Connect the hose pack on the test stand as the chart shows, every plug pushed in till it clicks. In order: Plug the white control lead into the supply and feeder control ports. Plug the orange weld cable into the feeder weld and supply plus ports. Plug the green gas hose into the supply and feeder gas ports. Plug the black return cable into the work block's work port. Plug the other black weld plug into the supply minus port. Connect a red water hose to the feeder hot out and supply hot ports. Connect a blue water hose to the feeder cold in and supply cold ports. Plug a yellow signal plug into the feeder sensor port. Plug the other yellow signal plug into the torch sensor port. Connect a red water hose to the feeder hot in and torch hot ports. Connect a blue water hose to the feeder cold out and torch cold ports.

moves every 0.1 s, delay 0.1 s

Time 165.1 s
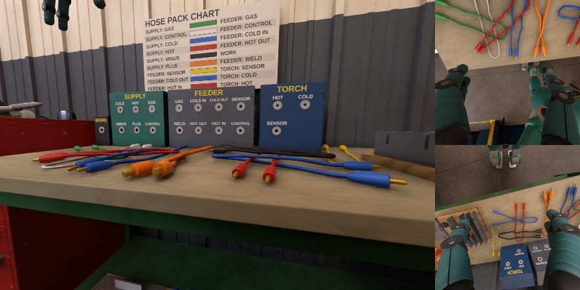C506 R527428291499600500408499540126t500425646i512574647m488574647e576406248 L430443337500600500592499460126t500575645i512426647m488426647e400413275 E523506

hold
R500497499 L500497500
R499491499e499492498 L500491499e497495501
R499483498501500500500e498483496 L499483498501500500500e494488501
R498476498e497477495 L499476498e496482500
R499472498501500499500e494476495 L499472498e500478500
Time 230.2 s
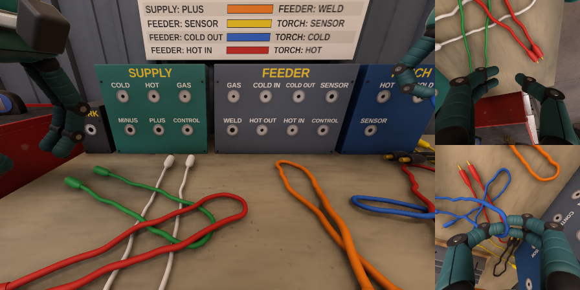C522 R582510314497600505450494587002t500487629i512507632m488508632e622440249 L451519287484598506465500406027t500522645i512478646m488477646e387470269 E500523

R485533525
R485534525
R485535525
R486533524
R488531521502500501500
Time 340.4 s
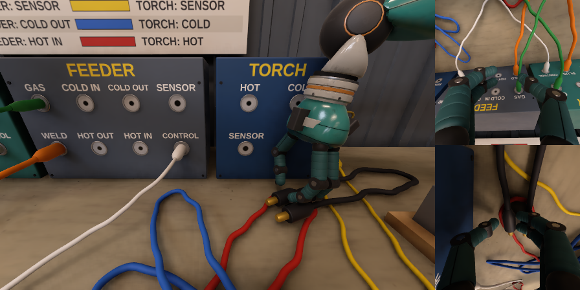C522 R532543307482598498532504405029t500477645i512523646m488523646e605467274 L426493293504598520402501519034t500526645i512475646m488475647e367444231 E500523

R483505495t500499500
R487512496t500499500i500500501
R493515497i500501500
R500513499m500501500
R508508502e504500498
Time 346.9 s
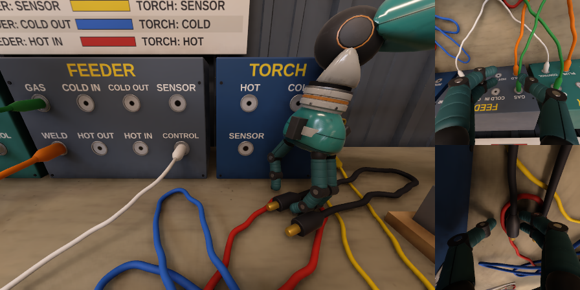C522 R532547307482598496541503409039t500472646i512527647m488529647e605469275 L426493293504598520402501519034t500526645i512475646m488475647e367444232 E500523

R500499499t500503500i500499500m500498500
R500496498498500499500t500508498i500494499m500493498
R501495496t500514496i500489498m500489497
R501497493t500516495i500487497m500487497
R502499491501501500500t500495501i500502501m500502501
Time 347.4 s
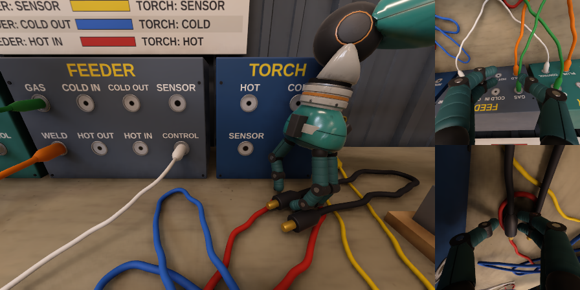C522 R532546306483598494541501409026t500479644i512522646m488523646e604469275 L426493293504598520402501519034t500526645i512475646m488475647e367444232 E500523

R502500490t500490503m500506502
R502500489501501500500t500489503i500508502m500507502
R502501489501501501500t500495502i500503501m500507502
R501501492501501501500t500499500i500501500
Rm500505501
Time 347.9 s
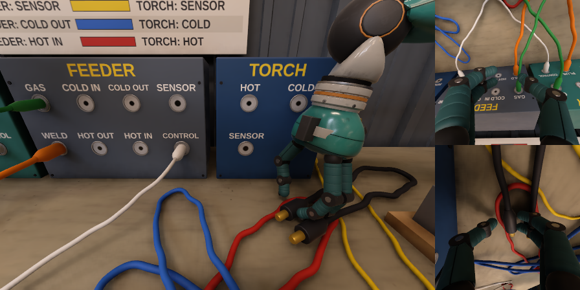C522 R533546301483598496539503408034t500473646i512525647m488524647e608468272 L426493293504598520402501519034t500526645i512475646m488475647e367444232 E500523

hold
Rt500501500
Rm500502500
hold
Rm500501500
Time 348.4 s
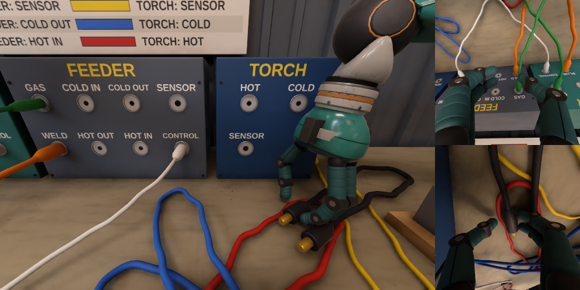C522 R533546300482598496539504408034t500474646i512524647m488526647e608468272 L426493293504598520402501518034t500526645i512475646m488475647e367444232 E500523

hold
Rm500501500
R500501500
Rm500501500
Rm500500501
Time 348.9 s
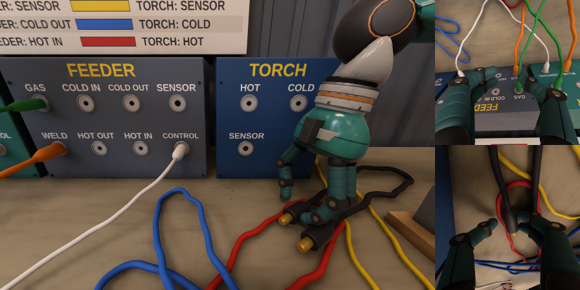C522 R533546300482598496539504408033t500475646i512524647m488526647e608468272 L426493293504598520402501519034t500526645i512475646m488475647e367444232 E500523

Rm500499500
hold
hold
hold
hold
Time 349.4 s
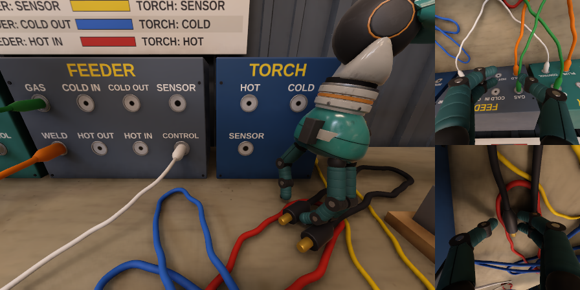C522 R533546300482598496539503408033t500475646i512524647m488525647e608468272 L426493293504598520402501519034t500526645i512475646m488475647e367444232 E500523

R500502498504496501500
R500503497506491503500
R501504496507490504500
R502504496506491503500
R502505497504494502500t500505500i500496500
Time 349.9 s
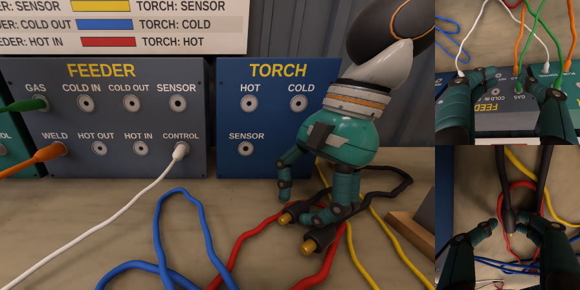C522 R533546299478598502549513414031t500475646i512524647m488521646e611469270 L426493293504598520402501519034t500526645i512475646m488475647e367444232 E500523

Ri500495500m500503501
Rt500505500
Rt500505500i500495500
Rt500505500i500495500
Rt500505500i500499500
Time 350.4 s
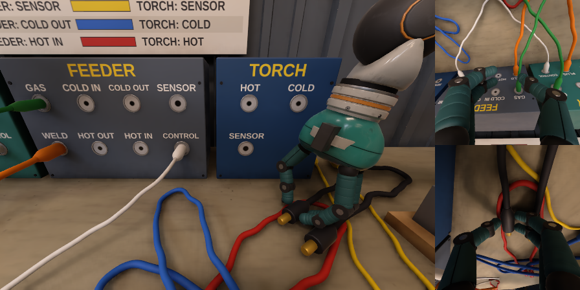C522 R533546298477597503552514416021t500481646i512519647m488519645e612469269 L426493293504598520402501519034t500526645i512475646m488475647e367444232 E500523

Rt500506498i500495498m500498500
Rt500518491i500484494m500488496
Rt500529484i500475489m500479492
Rt500531481i500473487m500478490
Rt500531482i500472487m500478491
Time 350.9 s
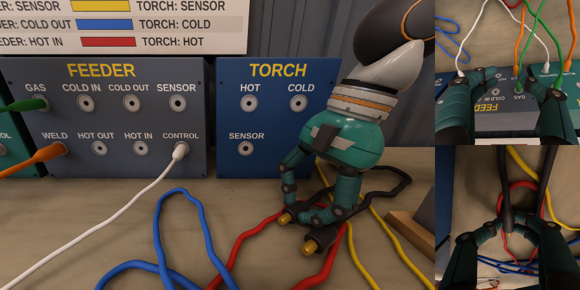C522 R533546298477597503552514416015t500484645i512518646m488516645e612469269 L426493293504598520402501519034t500526645i512475646m488475647e367444232 E500523

R501504500
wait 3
Rt500516493i500485495m500489496
Rt500499500i500499500m500499500
Rt500499500i500501500m500502500
Rt500498500i500503500m500503500
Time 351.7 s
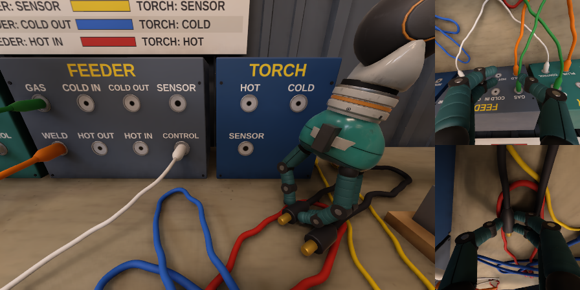C522 R533546298477597503552515416016t500484645i512518647m488516645e612469269 L426493293504598520402501519034t500526645i512475646m488475647e367444232 E500523

Rt500498499i500504499m500505500
Rt500495500i500505500m500507501
Rt500493500m500510502
Ri500504501m500512503
R502505499501500498500t500497500i500504500m500513503e497497502
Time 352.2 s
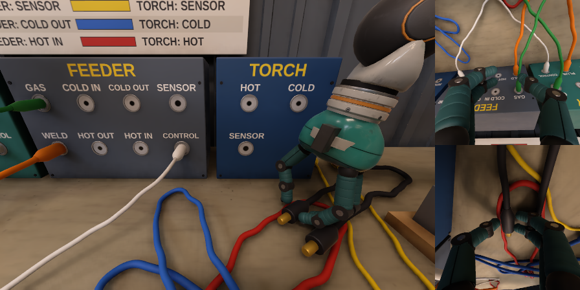C522 R533546298477597503552515416025t500478645i512522646m488518644e612469269 L426493293504598520402501519034t500526645i512475646m488475647e367444232 E500523

R501506499502500494500i500503500m500513503
R501507499502501493500t500504501i500495500m500505502
Ri500495500m500503501
hold
Rt500505500i500495500
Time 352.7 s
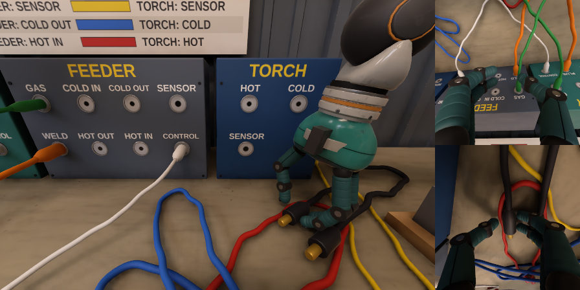C522 R533547299484599505552512415028t500477646i512522647m488522646e609467272 L426494293504598520402501519034t500526645i512475646m488475647e367444232 E500523

Rt500506500i500501500
Rt500506500i500501500
Rt500501500i500499500m500503501
R502506499t500512495i500487496m500493498
Rt500523488i500477492m500483495
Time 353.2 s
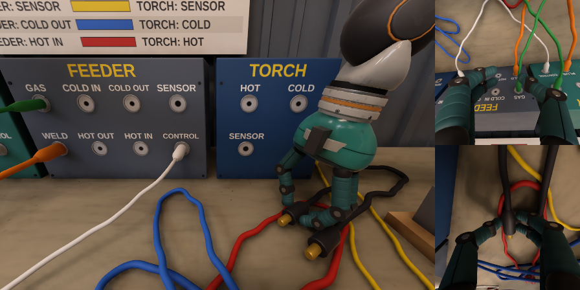C522 R533547299484599504552512415022t500483646i512522647m488521645e608467272 L426493293504598520402501519034t500526645i512475646m488475647e367444232 E500523

Rt500532480i500472487m500477490
Ri500473488m500479491
Rt500532481i500473488m500478491
Rt500531482
hold
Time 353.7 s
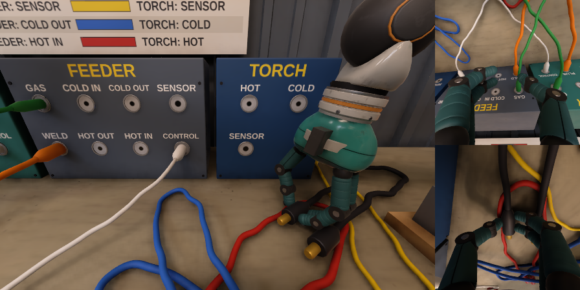C522 R533547299484599505552512415017t500484645i512518646m488518645e609467272 L426493293504598520402501519034t500526645i512475646m488475647e367444232 E500523

hold
hold
R503497500500500501500 L511503500500494500500t500501500i500499500m500499500
R505487501499500502500 L523507500500487500500
R508475504499500504500t500529484i500474489m500479492 L537511499500479500500
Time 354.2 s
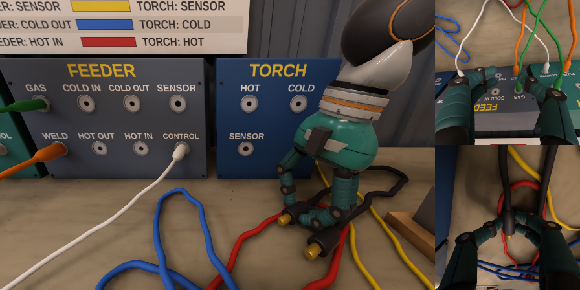C522 R533547298484599504552512415017t500485645i512519646m488518645e609467271 L427494293504598520401501515034t500526645i512475646m488475647e368444233 E500523

R511468504497501505500t500523488i500479491m500484494 L547515499500473500500i500499500m500499500
R517467504496502504500t500522489i500480492m500485495 L555518498500469499500
R522468504495504503500t500525487i500477491m500482494 L559519498499466499500e547500562
R527468504495506503500t500528484i500475489m500479492 L563520498499463499500e559499561
R531469505494507504500t500531482i500472487m500477490 L566521499500461499500e568502556
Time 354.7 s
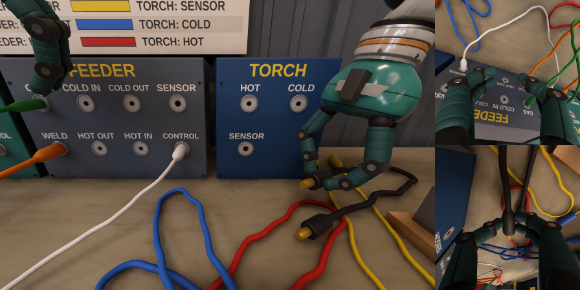C522 R541531300477597499548510413017t500484645i512519646m488519645e617460264 L452502292493598518406500466036t500527645i512474647m488474647e384445261 E500523

R534470505494507504500 L567523498500461499500e572506548
R536472505494507503500 L567522498500461498500e573507538
R535474505494507503500 L567522497500460498500e573510528
R534476505495506503500 L566522497500460498500e571512519
R528480505496505502500 L566521498500461498500e569512511
